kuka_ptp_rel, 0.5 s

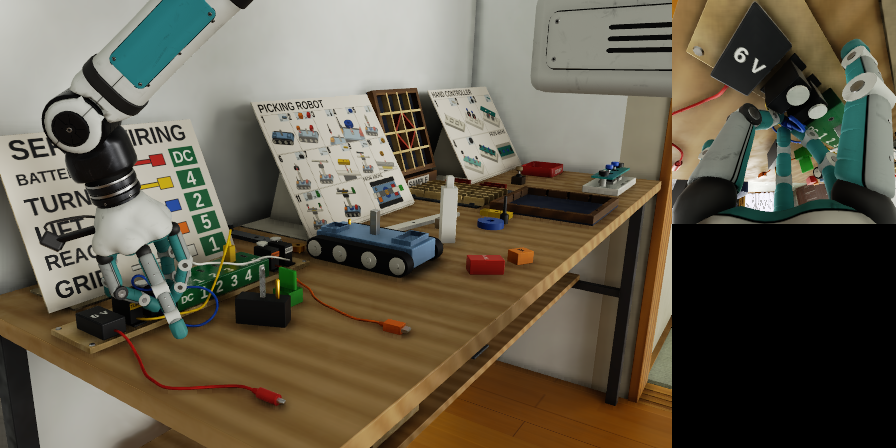R joints -39 83 47 -17 62 134, 599 359 41, 1 -32 -95, 7 -95 32, 11, tips 0 -14 146, 93 -30 143, 8 13 147, -7 9 145, -97 -32 141. Torso joints 799. Base. Camera -129 661 342, 75 -61 -26, -64 -77 0

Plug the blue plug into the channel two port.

PTP_REL {A1 -0.29, A2 -2.40, A3 3.52, A4 -0.10, A5 -1.03, A6 0.61}
GRIP(0.1)
SET_thumb({thumb_x 0.0, thumb_y -0.9, thumb_z 0.9})
SET_index({index_x 5.6, index_y -1.5, index_z -2.7})
SET_middle({middle_x 0.2, middle_y 1.1, middle_z 0.4})
SET_ring({ring_x -1.1, ring_y 1.7, ring_z 0.5})
SET_little({little_x -0.8, little_y -0.1, little_z -1.2})
